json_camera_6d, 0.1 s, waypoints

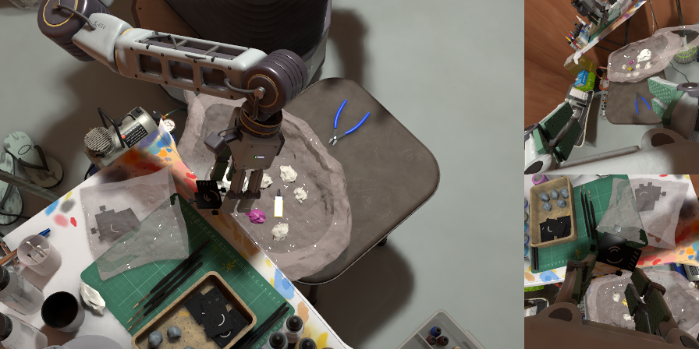R -50 24 1028, -30 68 67, -28 -73 62, 59. L 241 -395 1190, -23 96 13, -78 -27 57, 112. Camera 1698, 1 -41 -91
{"right": {"position": [-0.050, 0.024, 1.028], "rotation": [-0.910, 0.001, -0.414, -0.282, -0.735, 0.617], "gripper": 0.059}, "left": {"position": [0.241, -0.395, 1.190], "rotation": [-0.581, -0.032, -0.813, -0.779, -0.266, 0.568], "gripper": 0.112}}

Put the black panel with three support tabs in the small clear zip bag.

{"right": {"position": [-0.052, 0.024, 1.034], "rotation": [-0.916, 0.025, -0.400, -0.274, -0.769, 0.578], "gripper": 0.052}, "left": {"position": [0.240, -0.395, 1.190], "rotation": [-0.581, -0.033, -0.813, -0.779, -0.265, 0.568], "gripper": 0.112}}
